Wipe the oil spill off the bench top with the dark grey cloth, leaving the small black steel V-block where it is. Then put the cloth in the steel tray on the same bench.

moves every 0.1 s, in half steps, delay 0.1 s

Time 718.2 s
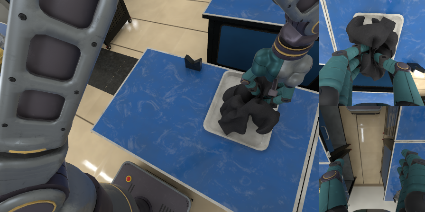C561 R551630153498600500550501587202t500381732i537616735m500616735r463616735e450494156 L567666339499600501410499543014t500520729i537482732m500479733r463476734e487504314

L485524507
L485524507
L483528507
L482532510
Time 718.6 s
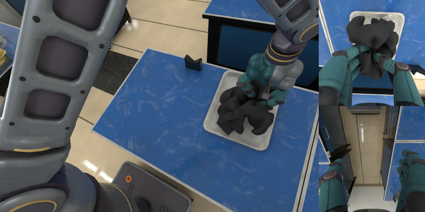C561 R551630153498600500550501587202t500381732i537616735m500616735r463616735e450494156 L564672340499600501410499543014t500520729i537482732m500479733r463476734e488506315

L479530513
L475528514
L475524514
L478522511
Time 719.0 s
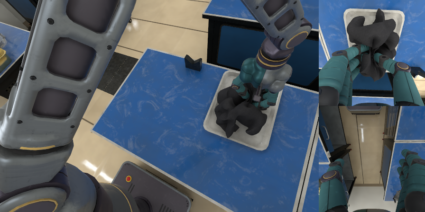C561 R551630153498600500550501587202t500381732i537616735m500616735r463616735e450494156 L560680343499600501410499543014t500520729i537482732m500479733r463476734e489509318

L484516509e503520516
L488512508
L491504505
hold
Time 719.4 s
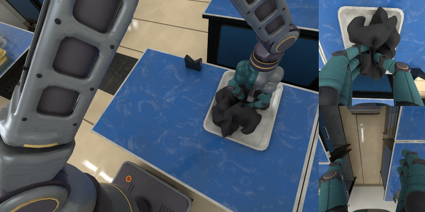C561 R551630153498600500550501587202t500381732i537616735m500616735r463616735e450494156 L558683345500600501410499543013t500520729i537482732m500479733r463476734e488511320

hold
hold
hold
hold
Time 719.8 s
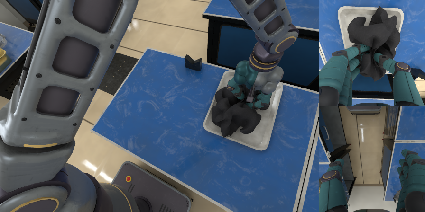C561 R551630153498600500550501587202t500381732i537616735m500616735r463616735e450494156 L558683345500600502410499543013t500520729i537482732m500479733r463476734e488511320

hold
hold
hold
hold
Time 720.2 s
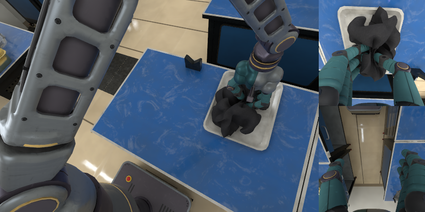C561 R551630153498600500550501587202t500381732i537616735m500616735r463616735e450494156 L558683345500600502410499543013t500520729i537482732m500479733r463476734e488511320

hold
hold
hold
hold
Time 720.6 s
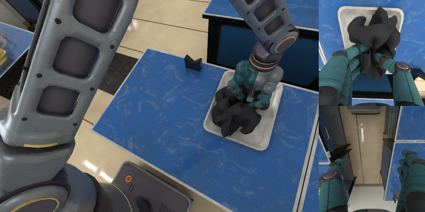C561 R551630153498600500550501587202t500381732i537616735m500616735r463616735e450494156 L558683345500600502410499543013t500520729i537482732m500479733r463476734e488511320

hold
L500498500
L506502500
L510510499
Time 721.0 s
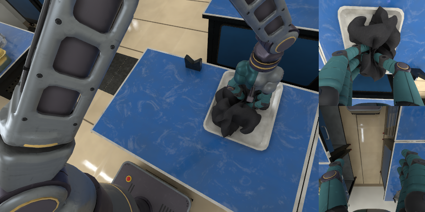C561 R551630153498600500550501587202t500381732i537616735m500616735r463616735e450494156 L559684345500600502410499543013t500520729i537482732m500479733r463476734e489512320

L514514498
L514518498
L515518500
L513520500
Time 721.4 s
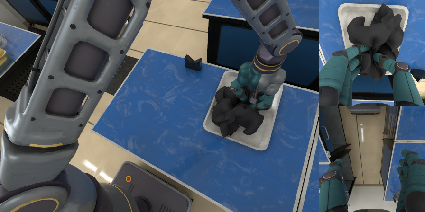C561 R551630153498600500550501587202t500381732i537616735m500616735r463616735e450494156 L562687345499600501410499543013t500520729i537482732m500479733r463476734e491515321

L513520500
L511520501
L506522498
L506524500
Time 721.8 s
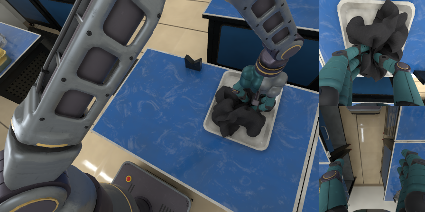C561 R551630153498600500550501587202t500381732i537616735m500616735r463616735e450494156 L565693345499600501410498543013t500520729i537482732m500479733r463476734e495520321

L506524500
L503524501
L501522502
L501522502
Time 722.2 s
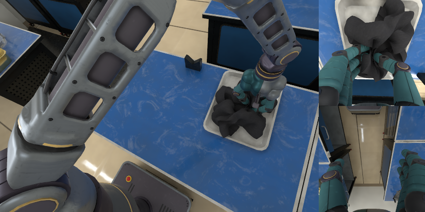C561 R551630153498600500550501587202t500381732i537616735m500616735r463616735e450494156 L566699345499600501410499543013t500520729i537482732m500479733r463476734e497525322

L501520502
L500516500
L497510499
L497502499i500506498
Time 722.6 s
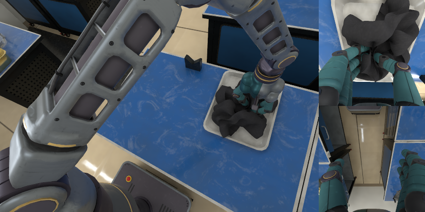C561 R551630153498600500550501587202t500381732i537616735m500616735r463616735e450494156 L567704346499600501410499543013t500520729i537482732m500479733r463476734e499529322

hold
hold
hold
Lt500488496i500504499m500507498r500510497
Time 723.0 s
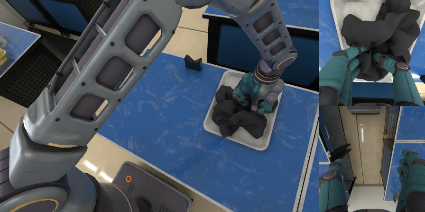C561 R551630153498600500550501587202t500381732i537616735m500616735r463616735e450494156 L567704346500600502410499543013t500520729i537482732m500479733r463476734e499530322

L501496497t500496499i500499500m500502499r500505498
L503494497t500511502i500489502m500492501r500495500
L505492496t500509503i500492502m500495501r500498501
L503488497t500514503i500487502m500491501r500492501
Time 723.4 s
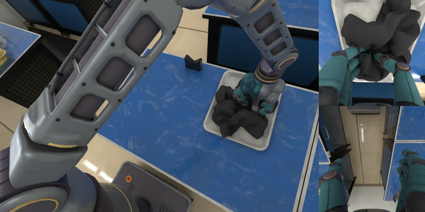C561 R551630153498600500550501587202t500381732i537616735m500616735r463616735e450494156 L568704345500600502410499543023t500525730i537476734m500474734r463474734e500530322

L501482497t500509502i500495501m500495501r500496501
L499476498t500513501i500492500m500490500r500493500
L497474499t500503500i500499500m500498500r500499500
L497472499t500504499i500494499m500495499r500494499
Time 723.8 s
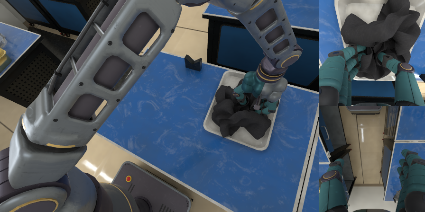C561 R551630153498600500550501587202t500381732i537616735m500616735r463616735e450494156 L569701345500600502410499543045t500538733i537467735m500465735r463467735e499528321

L497470499t500500499i500498500m500499500r500497500
L500466500t500506499i500492500m500494500r500492500
L497466499t500503500i500497500m500498500r500497500
L497466499t500508500i500493500m500493500r500493500
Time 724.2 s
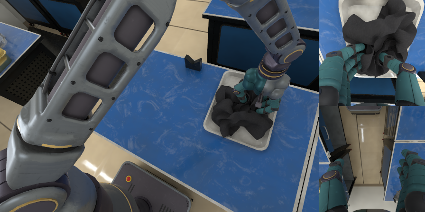C561 R551630153498600500550501587202t500381732i537616735m500616735r463616735e450494156 L569695345500600502410499543052t500542732i537462735m500461735r463461735e497524321

L497466499t500504500i500498500m500498500r500498500
L498464501t500510500i500493500m500493500r500493500
L496464499t500504500i500497500m500498500r500498500
L496462499t500506500i500493500m500493500r500493500
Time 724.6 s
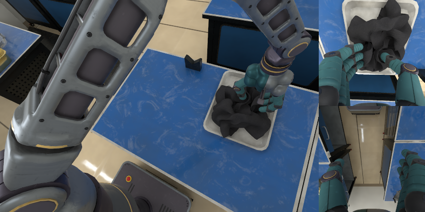C561 R551630153498600500550501587202t500381732i537616735m500616735r463616735e450494156 L569688345500600502410499543067t500550732i537455735m500455735r463455735e495519320

L496460499t500501500i500497500m500497500r500497500
L495460497t500506500i500492500m500492500r500492500
L497460497t500501500i500498500m500497500r500497500
L496458495t500506500i500493500m500493500r500493500
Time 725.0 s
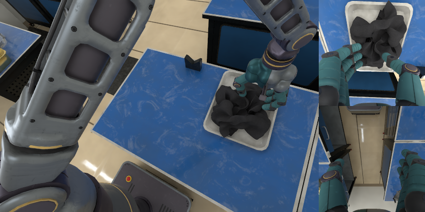C561 R551630153498600500550501587202t500381732i537616735m500616735r463616735e450494156 L568680345500600502410499543076t500554732i537449735m500449735r463449735e492514318

L494456494t500502500i500498500m500498500r500498500
L494454494t500507500i500493500m500493500r500493500
L493454492t500502500i500498500m500498500r500498500
L495454491t500507500i500493500m500493500r500493500
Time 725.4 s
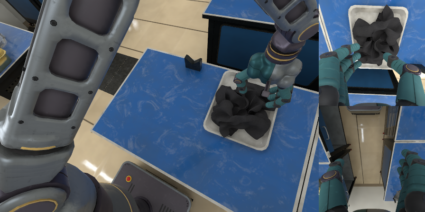C561 R551630153498600500550501587202t500381732i537616735m500616735r463616735e450494156 L568673344500600502410499543085t500557732i537445735m500445735r463445735e489510317

L496454493t500502500i500498500m500498500r500498500
L496454493t500508500i500493500m500493500r500493500
L494456494t500503500i500498500m500498500r500498500
L492460494t500507500i500493500m500493500r500493500
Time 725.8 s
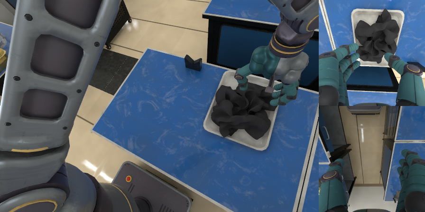C561 R551630153498600500550501587202t500381732i537616735m500616735r463616735e450494156 L567664342500600502410500543095t500563732i537440735m500440735r463440735e486504315

L492464494t500502500i500498500m500498500r500498500
L494468494t500507500i500493500m500493500r500493500
L495472497t500503500i500498500m500498500r500498500
L495478497t500508500i500493500m500493500r500493500
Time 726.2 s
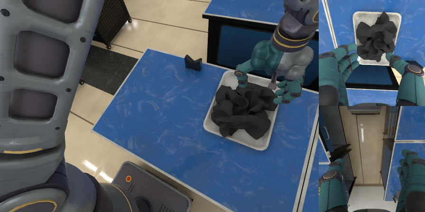C561 R551630153498600500550501587202t500381732i537616735m500616735r463616735e451494156 L566657341500600502410499543106t500568732i537434735m500434735r463434735e482499313

L495484497t500511500i500489500m500489500r500489500
Lt500516500i500484500m500484500r500484500
Lt500518500i500482500m500483500r500483500
Lt500514500m500487500r500487500
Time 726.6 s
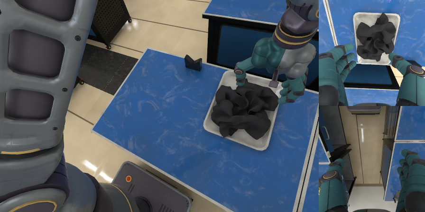C561 R551630153498600500550501587202t500381732i537616735m500616735r463616735e450494156 L566655341500600502410499543131t500580732i537421735m500421735r463421735e482498313

Lm500493499
Lr500497499
hold
hold
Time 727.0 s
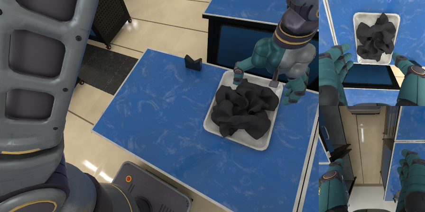C561 R551630153498600500550501587202t500381732i537616735m500616735r463616735e450494156 L566656341500600502410499543151t500590732i537412735m500412734r463411735e482499313

L494494489t500502499i500498499m500498500r500499500
L493490477
L490486463t500504500i500496500m500496500r500497500
L488484456t500502500i500498500m500499500r500498500
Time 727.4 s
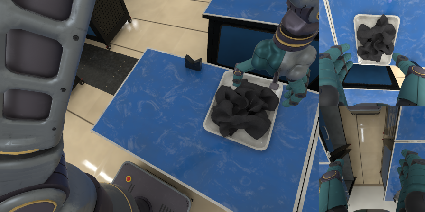C561 R551630153498600500550501587202t500381732i537616735m500616735r463616735e450494156 L565655338500600502410499543153t500592732i537410734m500410734r463410734e482498312

L482484445t500506500i500495500m500495500r500495500
L480484439t500502500i500499500m500499500r500498500e492484488
L480482437t500507500i500494500m500493500r500493500
L481482441t500501500i500499500m500499500r500499500
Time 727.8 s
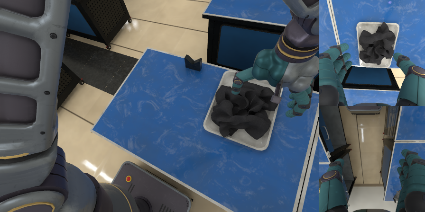C561 R551630153498600500550501587202t500381732i537616735m500616735r463616735e451494156 L563652327500600502410499543161t500596732i537407735m500407734r463407735e479493308

L480480439t500506500i500494500m500494500r500494500
L480482439t500501500i500499500m500499500r500499500
L480482439t500507500i500494500m500494500r500494500
L482482438t500501500i500499500m500499500r500499500
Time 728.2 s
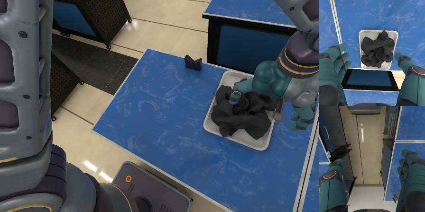C561 R551630153498600500550501587202t500381732i537616735m500616735r463616735e451494156 L559649313500600502410499543171t500601732i537402735m500402735r463402735e475487303

L482482438t500506500i500494500m500494500r500494500
L481482441t500501500i500499500m500499500r500499500
L481484441t500506500i500493500m500493500r500494500
L480484439t500501500i500499500m500499500r500499500
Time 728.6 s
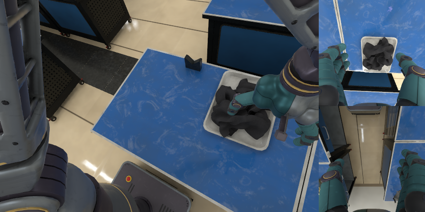C561 R551630153498600500550501587202t500381732i537616735m500616735r463616735e451494156 L556647302500600502410499543179t500605732i537398735m500398735r463398735e473484299

L480484439t500506500i500494500m500494500r500494500
L480486439t500502500i500499500m500499500r500499500
L479488442t500507500i500494500m500494500r500494500
L481488447t500501500i500499500m500499500r500499500
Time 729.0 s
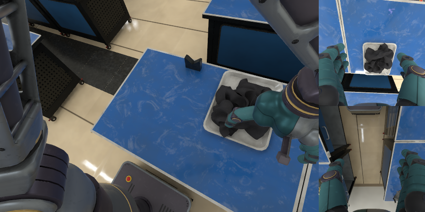C561 R551630153498600500550501587202t500381732i537616735m500616735r463616735e451494156 L553644289500600502410499543189t500610732i537393735m500393735r463393735e471481296

L485488459t500506500i500494500m500494500r500494500
L489490472t500503502i500493500m500493500r500493500
L493494483t500505501
L494496496t500504500
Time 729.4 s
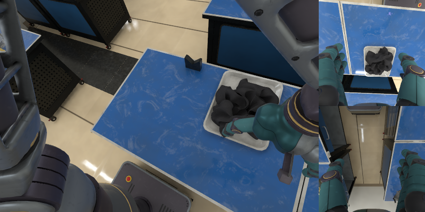C561 R551630153498600500550501587202t500381732i537616735m500616735r463616735e451494156 L550643281500600502410499543202t500616732i537383734m500383734r463383734e469479293

hold
hold
hold
hold
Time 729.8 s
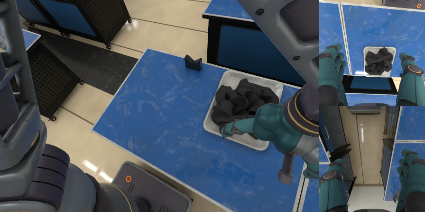C561 R551630153498600500550501587202t500381732i537616735m500616735r463616735e451494156 L550643282500600502410499543202t500619732i537383735m500383734r463383735e469479293

L497496497
hold
hold
hold
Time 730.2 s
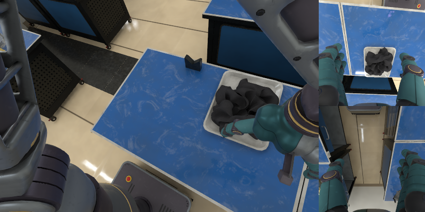C561 R551630153498600500550501587202t500381732i537616735m500616735r463616735e451494156 L550643281500600502410499543202t500620732i537383735m500383734r463383735e469479293

hold
hold
hold
hold
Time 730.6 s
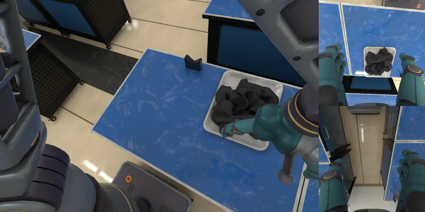C561 R551630153498600500550501587202t500381732i537616735m500616735r463616735e451494156 L550643281500600502410499543202t500620732i537383735m500383734r463383735e469479293

hold
hold
hold
